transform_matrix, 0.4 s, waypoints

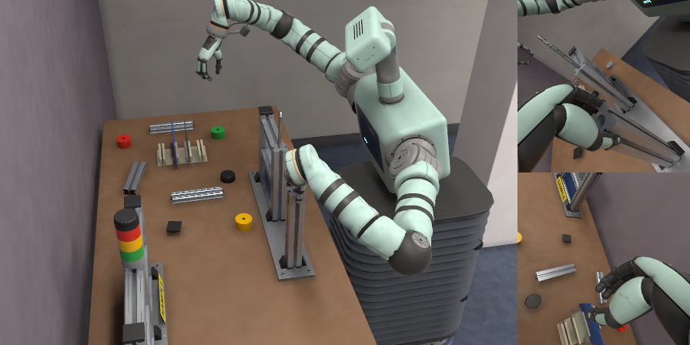R 545 -256 374, -17 -15 -97, 86 46 -22, 22, tips 10 22 104, 18 57 105, 3 56 105. L 396 206 249, -2 -6 -100, 0 100 -6, 34, tips 12 -24 106, 22 -71 108, 3 -71 109. Base. Camera 696 1326 1142, -15 -80 -58, -98 18 0
right matrix: -0.485 0.858 -0.167 0.545 0.873 0.464 -0.151 -0.256 -0.052 -0.219 -0.974 0.374; gripper: 0.022; thumb: 0.010 0.022 0.104; index: 0.018 0.057 0.105; middle: 0.003 0.056 0.105
left matrix: -1.000 0.001 -0.017 0.396 0.002 0.998 -0.058 0.206 0.016 -0.058 -0.998 0.249; gripper: 0.034; thumb: 0.012 -0.024 0.106; index: 0.022 -0.071 0.108; middle: 0.003 -0.071 0.109
base: 0.000 0.000 0.000

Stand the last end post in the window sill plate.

right matrix: -0.485 0.858 -0.168 0.546 0.873 0.463 -0.152 -0.256 -0.052 -0.220 -0.974 0.374; middle: 0.004 0.056 0.106
left matrix: -1.000 0.001 -0.018 0.398 0.002 0.998 -0.058 0.208 0.018 -0.058 -0.998 0.248; gripper: 0.066; thumb: 0.007 0.004 0.102; index: 0.021 -0.076 0.107; middle: 0.002 -0.074 0.108
